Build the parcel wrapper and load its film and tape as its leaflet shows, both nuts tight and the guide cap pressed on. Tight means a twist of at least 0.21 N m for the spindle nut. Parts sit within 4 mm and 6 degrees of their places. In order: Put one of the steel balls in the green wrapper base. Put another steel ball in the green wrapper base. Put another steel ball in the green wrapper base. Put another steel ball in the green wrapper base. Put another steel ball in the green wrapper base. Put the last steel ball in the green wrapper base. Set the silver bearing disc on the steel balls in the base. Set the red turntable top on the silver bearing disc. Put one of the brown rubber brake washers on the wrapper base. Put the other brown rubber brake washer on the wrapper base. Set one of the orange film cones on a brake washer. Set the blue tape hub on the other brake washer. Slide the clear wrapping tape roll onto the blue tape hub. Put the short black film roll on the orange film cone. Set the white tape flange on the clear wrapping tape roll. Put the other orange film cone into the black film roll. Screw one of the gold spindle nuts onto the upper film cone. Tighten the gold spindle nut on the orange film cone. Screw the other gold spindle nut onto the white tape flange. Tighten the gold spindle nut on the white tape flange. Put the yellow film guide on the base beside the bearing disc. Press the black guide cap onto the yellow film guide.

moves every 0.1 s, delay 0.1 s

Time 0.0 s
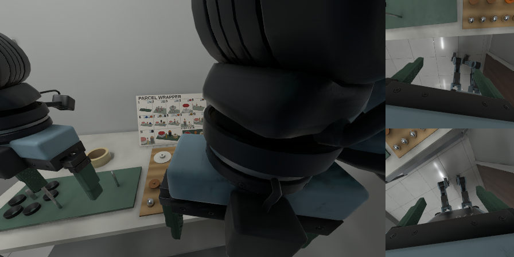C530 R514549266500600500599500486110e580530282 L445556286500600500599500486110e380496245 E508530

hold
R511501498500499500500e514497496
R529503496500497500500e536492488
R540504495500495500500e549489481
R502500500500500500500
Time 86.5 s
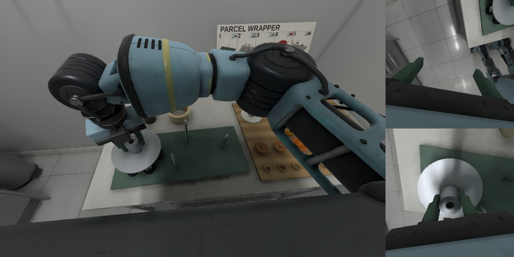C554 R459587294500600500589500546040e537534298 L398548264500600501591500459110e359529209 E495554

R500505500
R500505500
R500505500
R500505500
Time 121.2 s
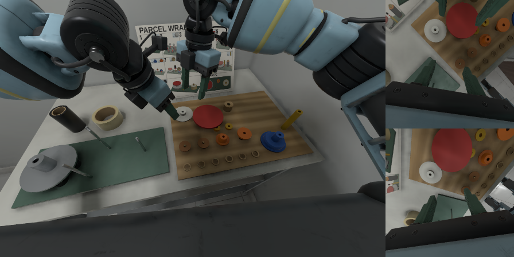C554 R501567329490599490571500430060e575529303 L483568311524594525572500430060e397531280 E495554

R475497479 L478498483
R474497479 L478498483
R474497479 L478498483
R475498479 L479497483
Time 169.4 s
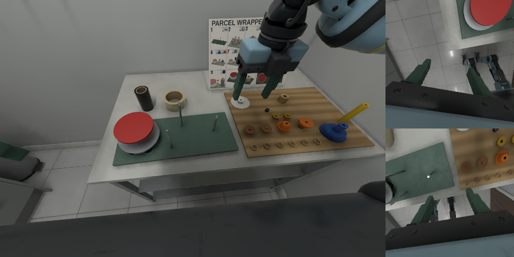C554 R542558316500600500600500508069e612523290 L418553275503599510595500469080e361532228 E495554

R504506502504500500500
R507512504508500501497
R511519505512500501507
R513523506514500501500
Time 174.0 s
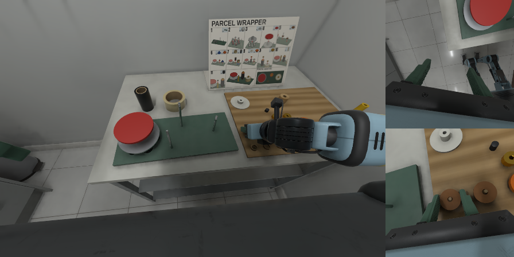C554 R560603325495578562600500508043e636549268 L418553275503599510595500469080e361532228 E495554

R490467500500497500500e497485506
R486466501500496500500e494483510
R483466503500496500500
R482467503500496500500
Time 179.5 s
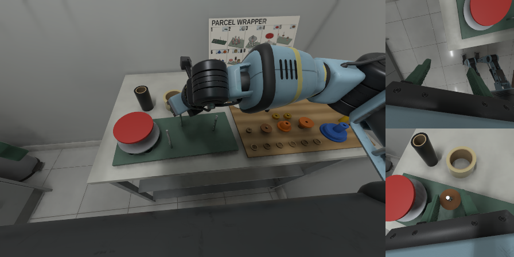C554 R491581330462578550580500559043e589539301 L418553275503599510595500469080e361532228 E495554

R500506500
R500506499
R500506499
R500506500
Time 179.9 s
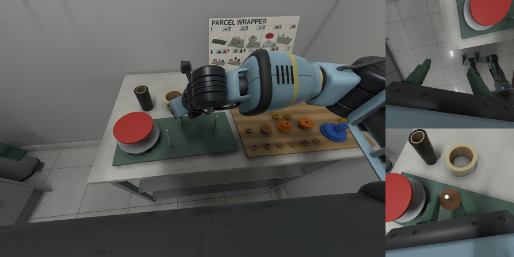C554 R491584329462578550580500559043e589541301 L418553275503599510595500469080e361532228 E495554

R500506500
R500505500
R500505500
R500506500
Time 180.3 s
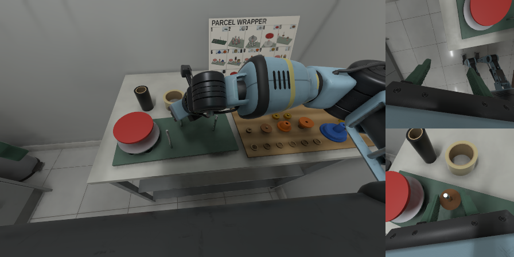C554 R491586329462578550580500559043e589542301 L418553275503599510595500469080e361532228 E495554

R500506500
R500506500
R500506500
R500506500
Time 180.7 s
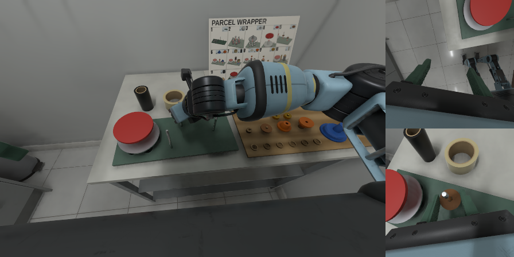C554 R491589329462578550580500559043e589544301 L418553275503599510595500469080e361532228 E495554

R500505500
R500506500
R500506500
R500506500
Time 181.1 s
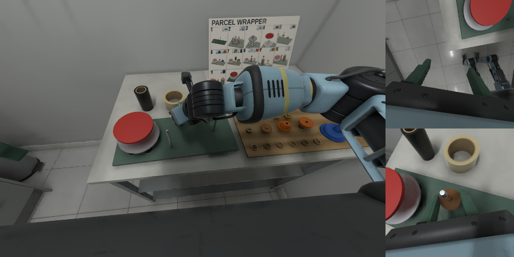C554 R491592329462578550580500559043e589545301 L418553275503599510595500469080e361532228 E495554

R500505501
R500506501
R500506500
R500505499
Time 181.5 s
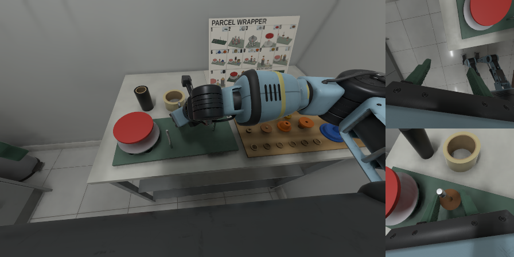C554 R491594330462578550580500559043e589547301 L418553275503599510595500469080e361532228 E495554

R501505500
R501506500
R500506500
R500506500
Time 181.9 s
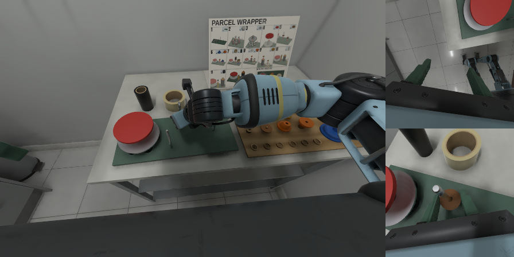C554 R491596330462578550580500559043e589548301 L418553275503599510595500469080e361532228 E495554

R500506500
R500506500
R500505500
R500505500
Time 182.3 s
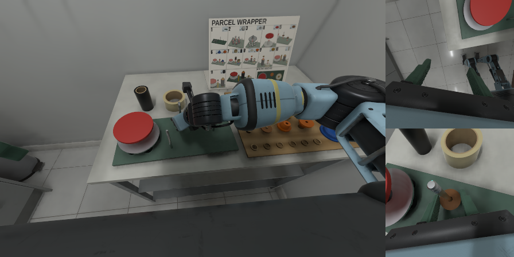C554 R491599330462578550580500559043e589550301 L418553275503599510595500469080e361532228 E495554

R500506500
R500506500
R500506500
R500506500
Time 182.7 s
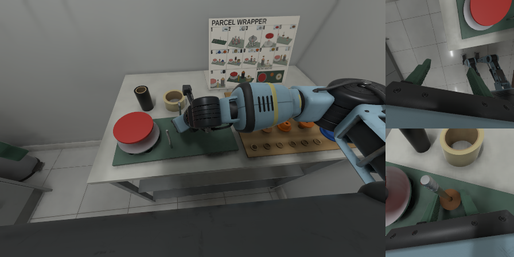C554 R491602330462578550580500559043e589551300 L418553275503599510595500469080e361532228 E495554

R500506500
R500505500
R500503500
hold
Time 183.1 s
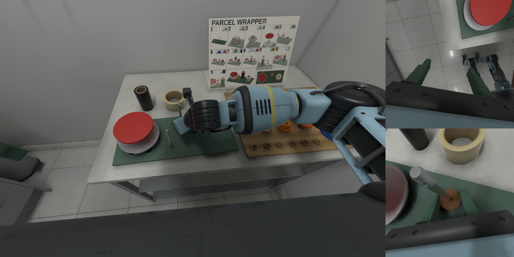C554 R491604330462578550580500559043e589553300 L418553275503599510595500469080e361532228 E495554

hold
R500500500500500500515
hold
hold
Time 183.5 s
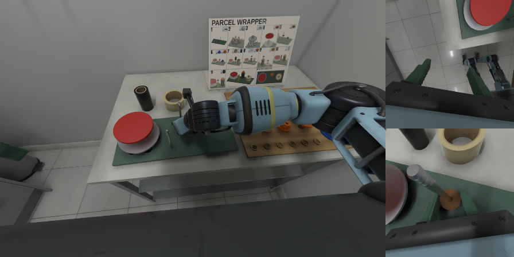C554 R491604330462578550580500559057e589553300 L418553275503599510595500469080e361532228 E495554

hold
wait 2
R503490496
R506478492
R507466490
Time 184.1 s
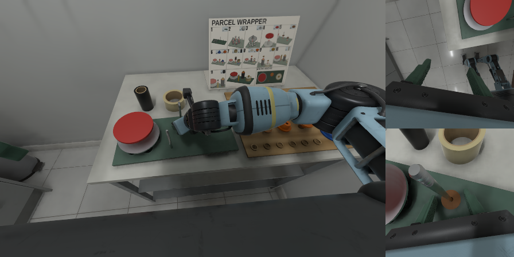C555 R492601328462578550580500559058e590550300 L418553275503599510595500469080e361532228 E495554

R507460489
R507457491
R509457494
R518463496500503500500
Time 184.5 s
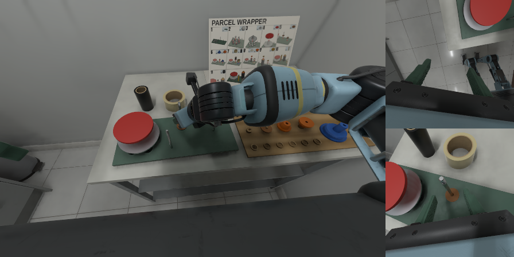C554 R495584324462578551580500559058e594540300 L418553275503599510595500469080e361532228 E495554

R529472497500507500500e522480491
R538485498499510500500
R544495500499511500500
R547501501500511499500
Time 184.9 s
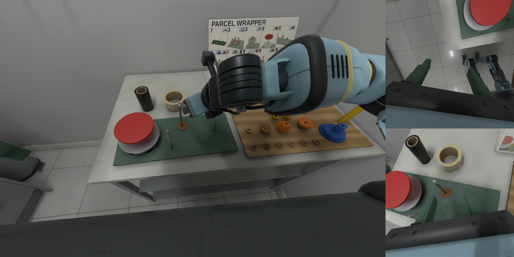C554 R509575323468578554587501550058e605536295 L418554275503599510595500469080e361532228 E495554

R548501501500512499500
R548503500500512500500
R548504500500511500500
R547506501500510500500
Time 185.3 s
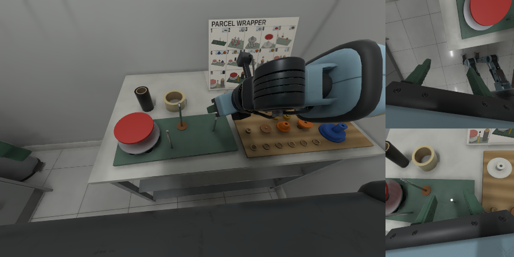C554 R530576324478578559594501535058e621537285 L418554275503599510595500469080e361532228 E495554

R546508501500509499500
R545511501500508499500
R544514502500507500500
R543516503500506500500
